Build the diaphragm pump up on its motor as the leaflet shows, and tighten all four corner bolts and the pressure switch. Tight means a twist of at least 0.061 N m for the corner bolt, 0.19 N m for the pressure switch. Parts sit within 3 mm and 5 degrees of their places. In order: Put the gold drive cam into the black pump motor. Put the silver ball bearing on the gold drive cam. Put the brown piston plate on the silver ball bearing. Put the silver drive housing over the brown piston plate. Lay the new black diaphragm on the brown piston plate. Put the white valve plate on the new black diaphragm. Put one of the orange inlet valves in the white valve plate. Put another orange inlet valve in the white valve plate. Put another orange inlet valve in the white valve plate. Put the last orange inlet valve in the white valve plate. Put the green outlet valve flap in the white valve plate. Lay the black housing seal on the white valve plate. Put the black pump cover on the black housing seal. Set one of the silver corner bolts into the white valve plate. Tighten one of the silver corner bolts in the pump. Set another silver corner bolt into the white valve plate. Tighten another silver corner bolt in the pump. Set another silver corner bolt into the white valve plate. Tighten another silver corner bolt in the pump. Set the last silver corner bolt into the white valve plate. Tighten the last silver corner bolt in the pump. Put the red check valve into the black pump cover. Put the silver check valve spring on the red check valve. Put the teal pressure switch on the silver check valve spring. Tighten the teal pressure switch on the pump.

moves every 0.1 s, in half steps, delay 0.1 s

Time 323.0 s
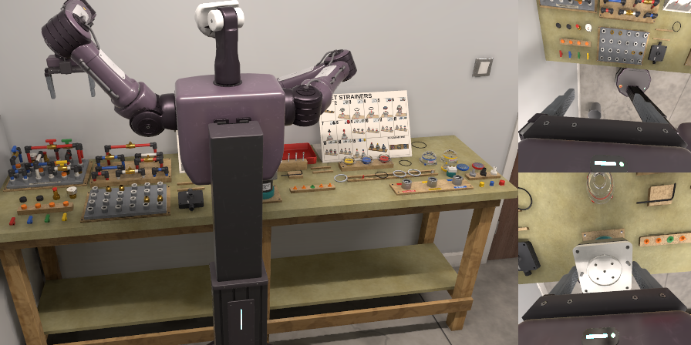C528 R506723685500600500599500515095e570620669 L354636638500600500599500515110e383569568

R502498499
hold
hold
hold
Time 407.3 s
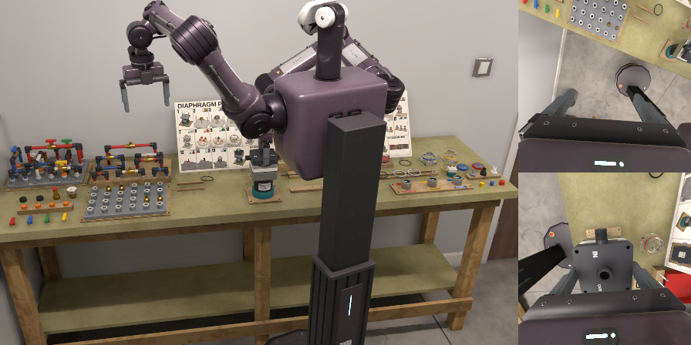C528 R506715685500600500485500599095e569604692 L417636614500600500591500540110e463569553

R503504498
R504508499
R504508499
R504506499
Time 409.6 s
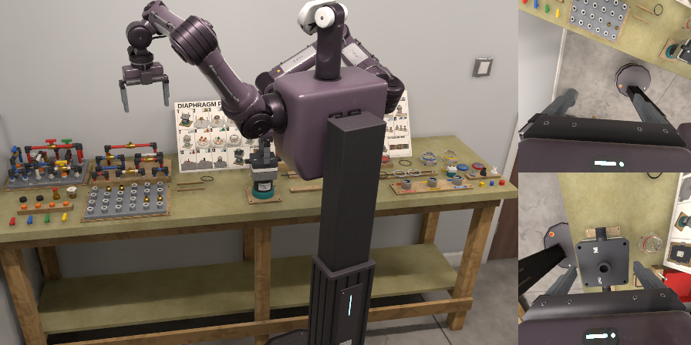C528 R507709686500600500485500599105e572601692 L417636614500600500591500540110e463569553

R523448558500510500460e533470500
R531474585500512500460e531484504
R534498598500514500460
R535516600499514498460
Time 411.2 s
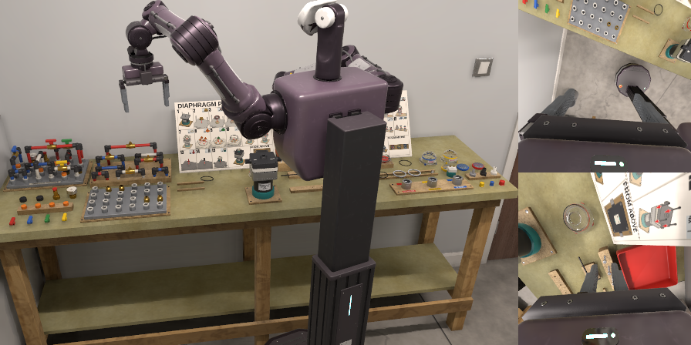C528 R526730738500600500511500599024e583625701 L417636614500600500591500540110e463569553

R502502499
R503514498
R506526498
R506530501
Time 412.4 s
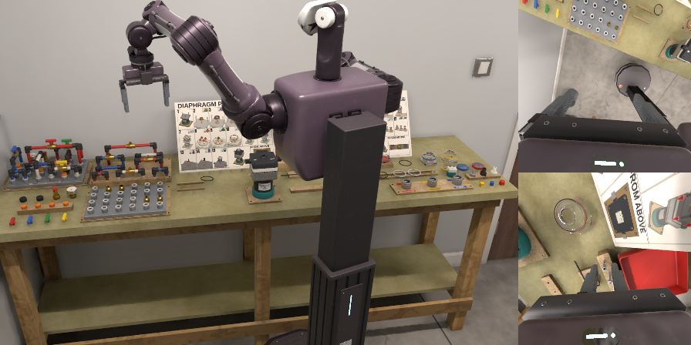C528 R526738738500600500511500599016e580631701 L417636614500600500591500540110e463569553

hold
hold
R503496498
R503476498
R502450496
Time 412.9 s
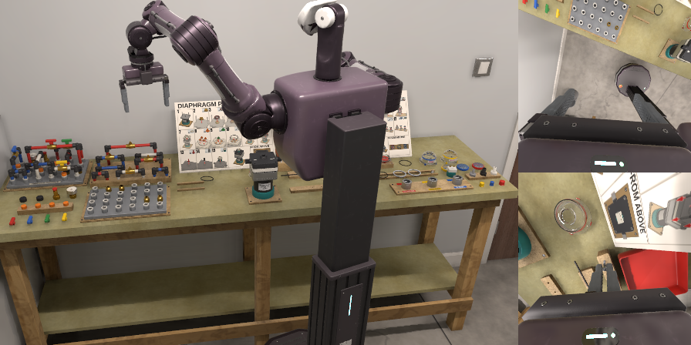C528 R526738738500600500511500599007e581629701 L417636614500600500591500540110e463569553

R501424494
R499408488500496500500
R492404473500486500500
R485408456499476498500
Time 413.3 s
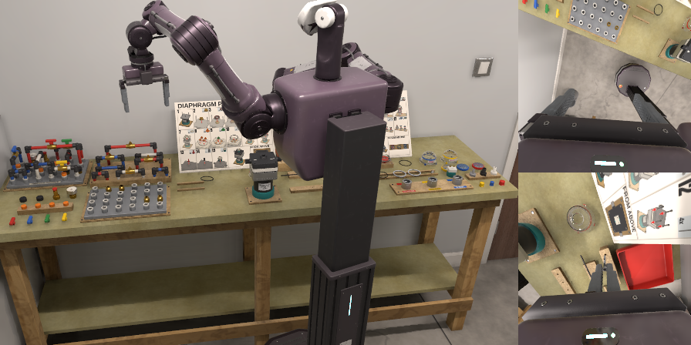C528 R525720736500600500508500600007e585618701 L417636614500600500591500540110e463569553

R479418440499468498500
R474428434500462500500
R473432430500460500500
R474432429499458498500
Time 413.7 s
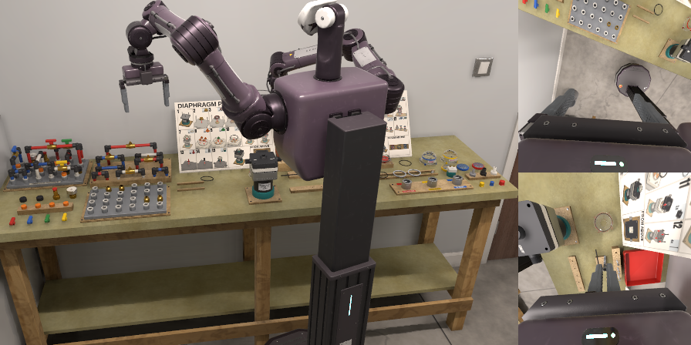C528 R519703723500600501482499598007e586606698 L417636614500600500591500540110e463569553

R472434425499458498500
R472438423498458501500
R468448418498452501500
R466462412500448500500
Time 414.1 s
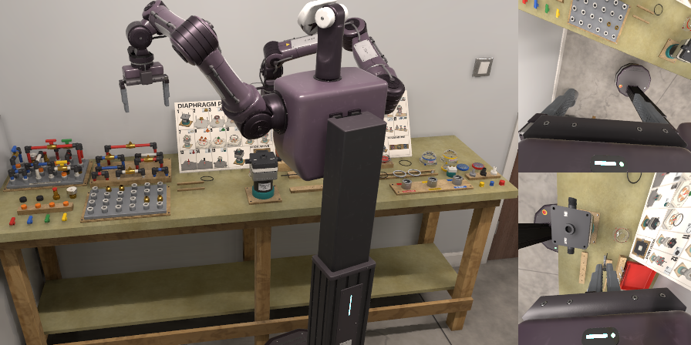C528 R512689707500600500451500587007e583597694 L417636614500600500591500540110e463569553

R464480409500448500500
R461492406499446498500
R463496404499446498500
R464500409498448501500
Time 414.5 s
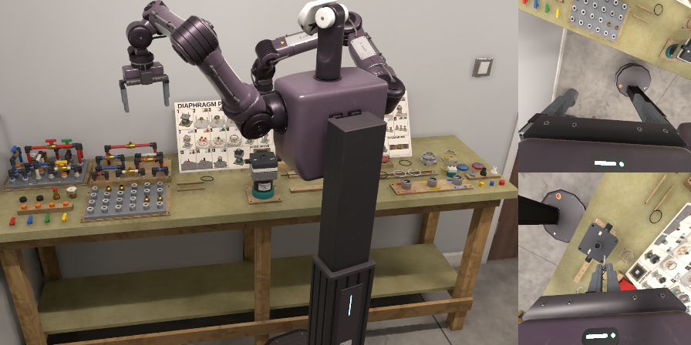C528 R503685687501600500420501560007e574593688 L417636614500600500591500540110e463569554

R474520429498460501500e460498481
R487542457498476501500
R495548481498488501500
R502542496
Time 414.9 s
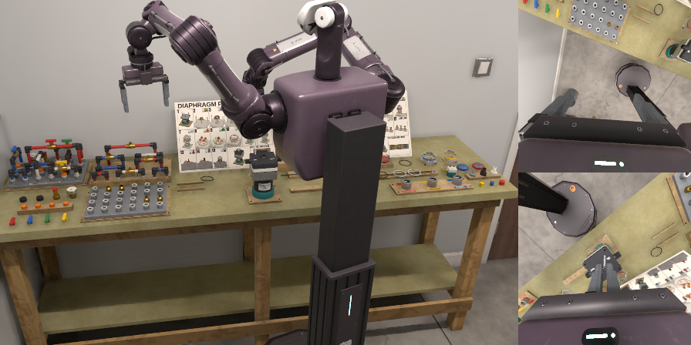C528 R498691673501600500407501537007e566595686 L417636614500600500591500540110e463569553

R504522499501500502500
hold
hold
hold
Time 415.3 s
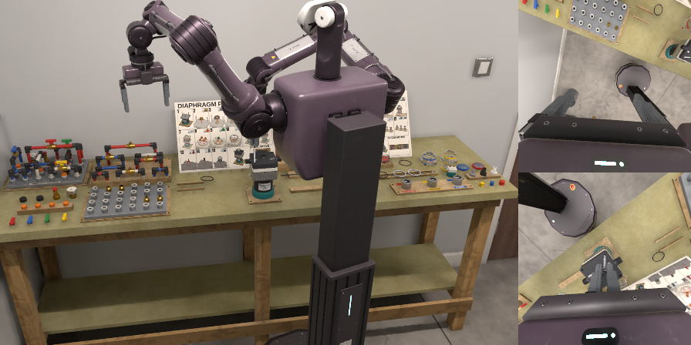C528 R498695673500600500407500536007e566596687 L417636614500600500591500540110e463569553

R503500500
R503504500
R504510499
R504510499
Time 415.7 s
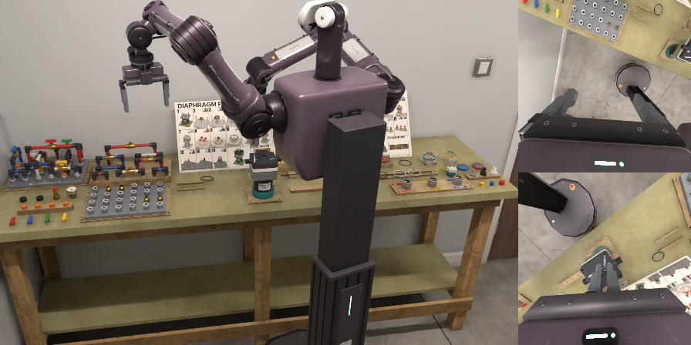C528 R498696673500600500407500537007e566597687 L417636614500600500591500540110e463569553

R504510499
R504508499
R503508498
R502510499
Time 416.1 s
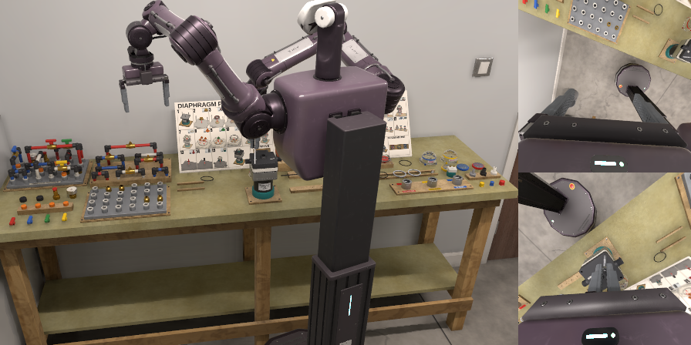C528 R498698673500600500407500537007e565598687 L417636614500600500591500540110e463569553

R502510499
R502510499
R502510499
R503510500
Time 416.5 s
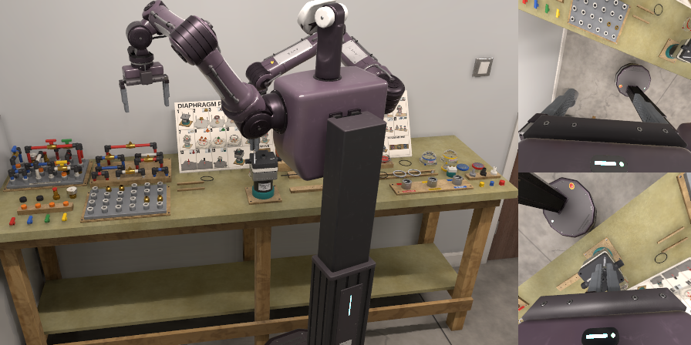C528 R498701673500600500407500537007e564600688 L417636614500600500591500540110e463569553

R504510499
R503510498
R503510498
R503508500
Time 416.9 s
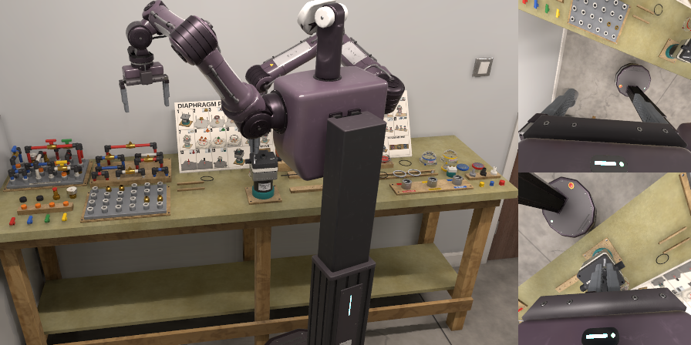C528 R498704673500600500407500537007e564601688 L417636614500600500591500540110e463569553

R503508500
R503510500
R502510499
R502508499
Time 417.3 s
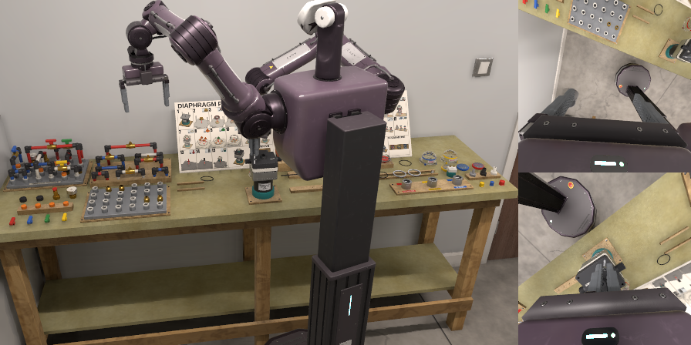C528 R498706674500600500407500537007e563603688 L417636614500600500591500540110e463569553

R504508499
R504510499
R504510499
R503510498
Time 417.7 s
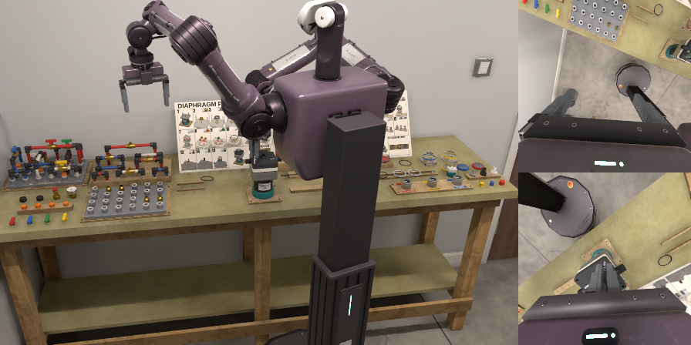C528 R498708674500600500407500537007e562604688 L417636614500600500591500540110e463569553

R503510498
R502510499
R502508499
R503508498
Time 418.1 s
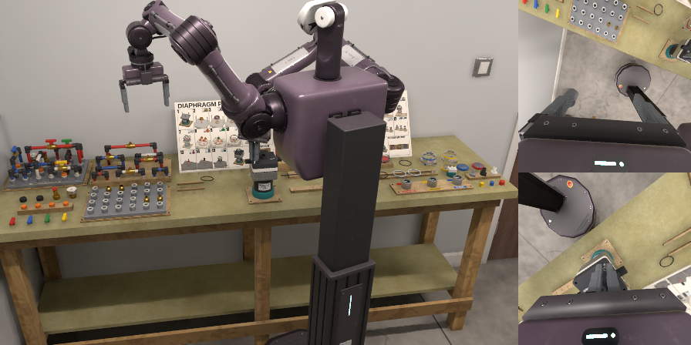C528 R497711673500600500407500537007e562605688 L417636614500600500591500540110e463569553

R504510499
R504512499
R504510499
hold
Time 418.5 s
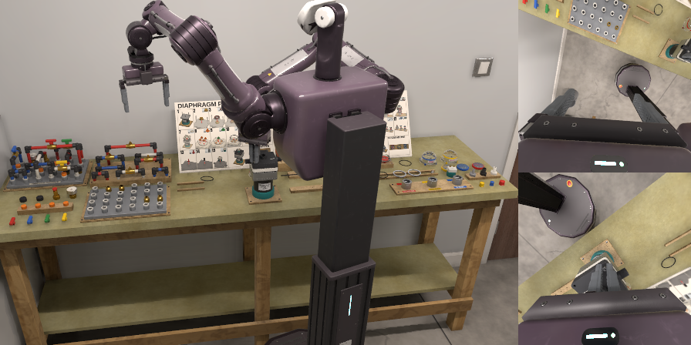C528 R498713674500600500407500537007e561607689 L417636614500600500591500540110e463569553

hold
R503504498500550500500
R503504498500600500500
R503504498498616501500
